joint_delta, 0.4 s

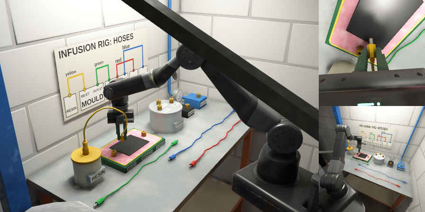R joints -38 58 53 7 72 -111, 595 364 108, -11 6 -99, -56 -83 1, 17. Torso joints 483. Base. Camera -464 939 782, 74 -54 -40, -60 -80 -1

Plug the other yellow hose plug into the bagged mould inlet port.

R555554374718648495483
